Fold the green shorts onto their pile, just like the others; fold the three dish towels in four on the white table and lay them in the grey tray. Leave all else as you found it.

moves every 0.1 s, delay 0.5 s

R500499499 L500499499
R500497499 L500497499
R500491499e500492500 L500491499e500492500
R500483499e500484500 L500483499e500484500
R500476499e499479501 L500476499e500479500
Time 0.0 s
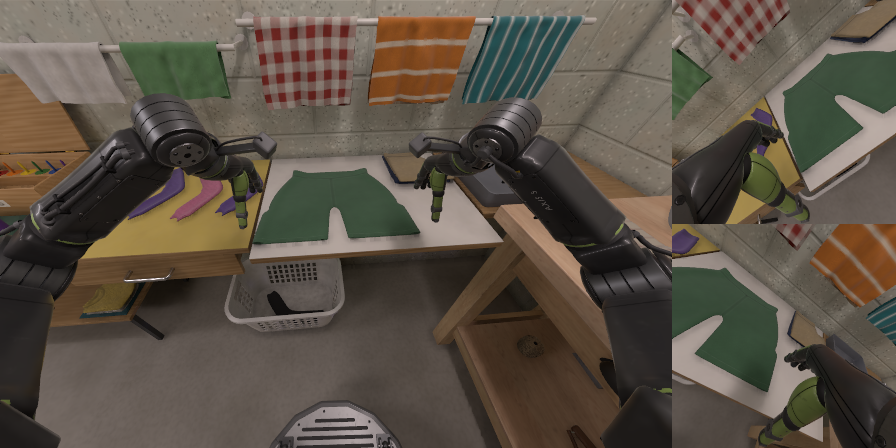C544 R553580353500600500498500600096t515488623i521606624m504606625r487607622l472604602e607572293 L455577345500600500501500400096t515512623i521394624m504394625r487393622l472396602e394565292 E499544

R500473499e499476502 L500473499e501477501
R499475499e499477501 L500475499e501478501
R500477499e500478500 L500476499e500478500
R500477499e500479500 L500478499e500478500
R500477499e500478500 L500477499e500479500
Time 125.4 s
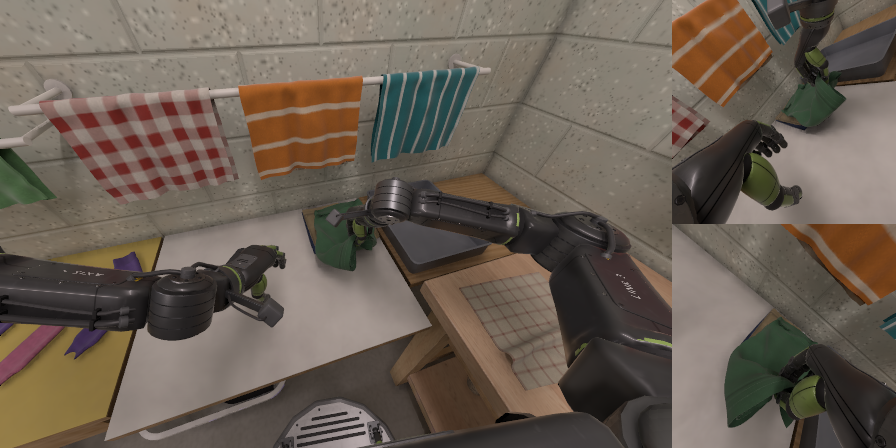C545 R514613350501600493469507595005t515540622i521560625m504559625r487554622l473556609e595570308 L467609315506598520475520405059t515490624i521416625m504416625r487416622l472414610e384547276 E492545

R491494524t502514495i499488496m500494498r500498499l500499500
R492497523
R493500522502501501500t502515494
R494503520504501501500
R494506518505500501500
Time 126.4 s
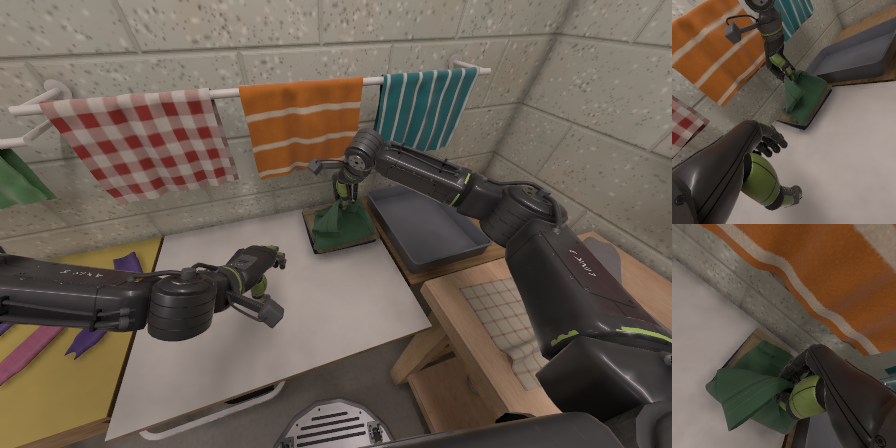C545 R506607376503599489470511595004t515539623i520559625m504558625r487553621l473555609e576565317 L467610315506598520475520405059t515490624i521416625m504416625r487416622l472414610e384548276 E492545

Rm501494498r500499500
hold
hold
hold
hold
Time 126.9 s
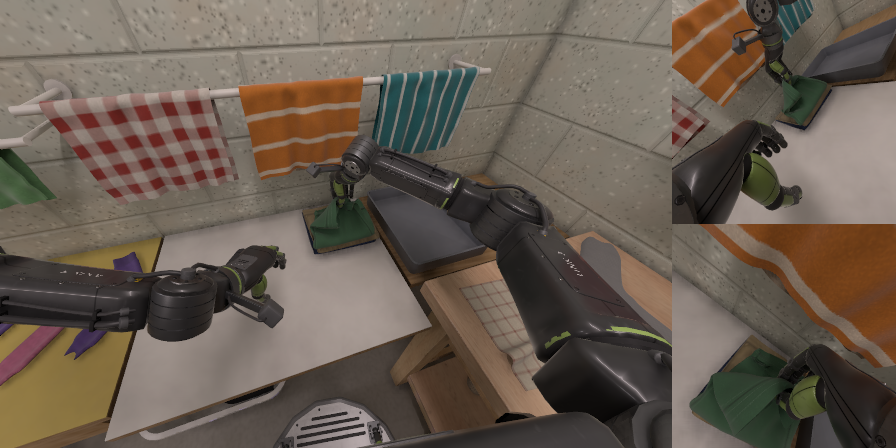C545 R504610383501600495470505595004t515539623i521558626m504558625r487553621l473555609e573567318 L467610315506598520475520405059t515490624i521416625m504416625r487416622l472414610e384548276 E492545

hold
R500501504501500500500
R498505509
R496508512502500501500
R496510513503500501500
R496511513
R496513512503500501500
R496514511503500501500
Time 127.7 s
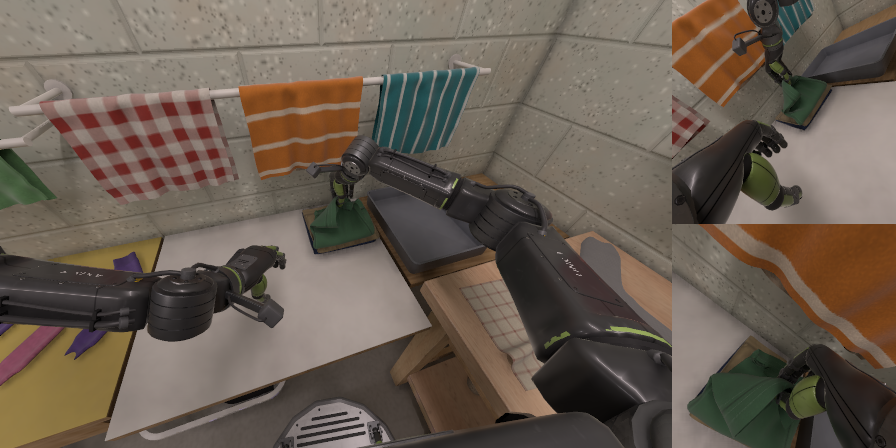C545 R503611384501600496470504595004t515539623i521558626m504558625r487553622l473554609e573567318 L467610315506598520475520405059t515490624i521416625m504416625r487416622l472414610e384548276 E492545

R497514511503500501500r500499500e490504501
R497514510503500501500
R497514508503500501500
R497513506503500501500
R498512505
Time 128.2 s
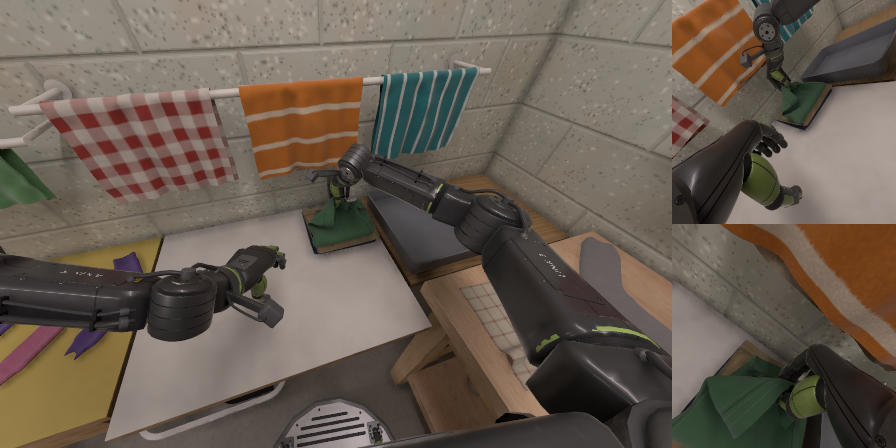C545 R501618391500600500470500595004t515539623i521558626m504558625r487553622l473554609e568570318 L467610315506598520475520405059t515490624i521416625m504416625r487416622l472414610e384548276 E492545

R499506503502500500500
hold
hold
hold
hold
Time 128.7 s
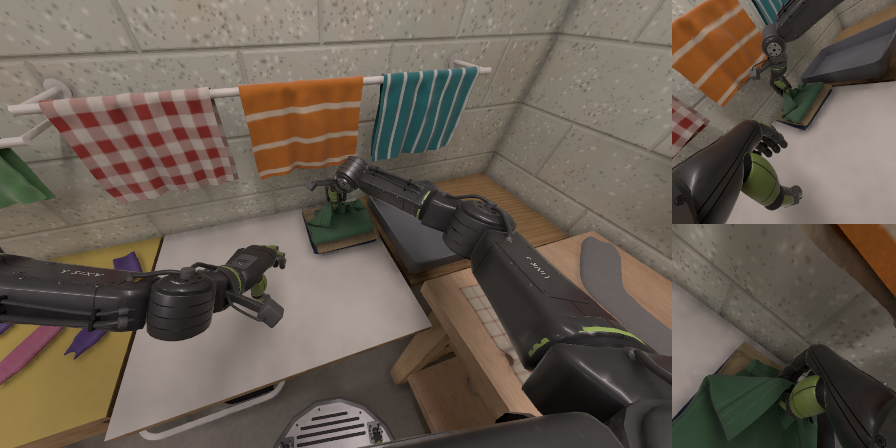C545 R499625397499600504469496595004t515539623i521559626m504558625r487552622l473554609e563573318 L467609315506598520475520405059t515490624i521416625m504416625r487416622l472414610e384547276 E492545

R501500499501500501500
R501501499503499502500t501509497i499492497m500497498r500502500l499503500
R501501499505498502500t500499500i500499499m500501499r500507500l500506500
R501500499506498502500t500491502i500505500m500506500r501507499l499510500
R500500500506498502500t500489502i500507500m500507500r501510500l500507500
R500501500506498503500t500490501i500507500m500506500r500508500l500507500
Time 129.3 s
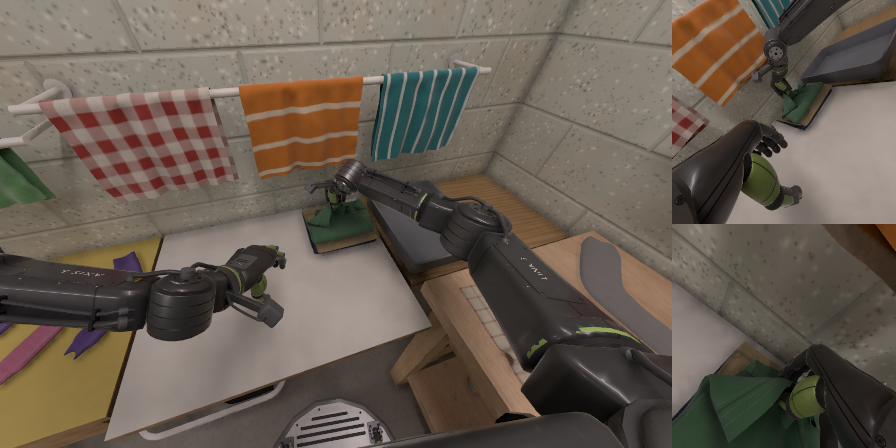C545 R499626397499600505469494595004t515539623i521559626m504558626r487552622l473554609e562574318 L467609315506598520475520405059t515490624i521416625m504416625r487416622l472414610e384547276 E492545

R500501501507497503500t500493500i500505500m500505500r500507500l500507500
R499499501508496503500i500503500r500505500l500507500
R498499502509496504500i500503500m500503500r500504500l500505500
R496499504509496505500t501498500i500503500m500503500r500504500l500504500
R495498506510496505500
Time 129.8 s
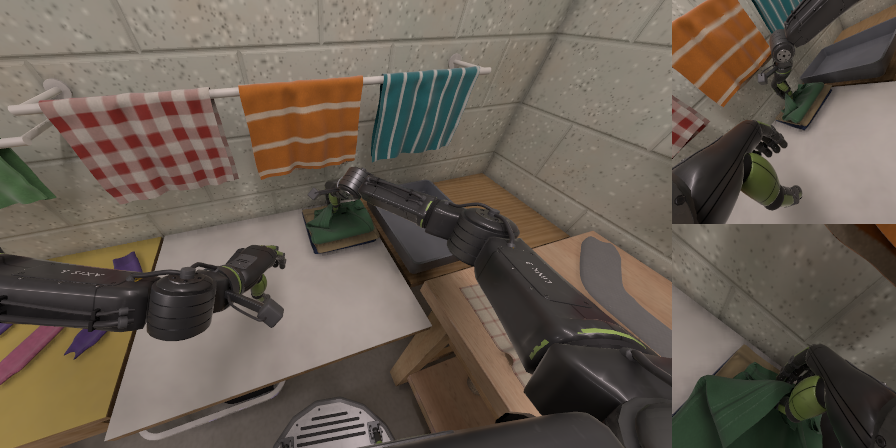C545 R498627398495599515467484593019t515530625i521564626m504564625r488562622l472563609e566576317 L467609315506598520475520405059t515490624i521416625m504416625r487416622l472414610e384547276 E492545

R494498507510495505500t500498500i500502500m500502500r500502500l500502500
R493499508510495505500
R492499508510496505500t500499500
R492499508509497504500
R493499507507497504500
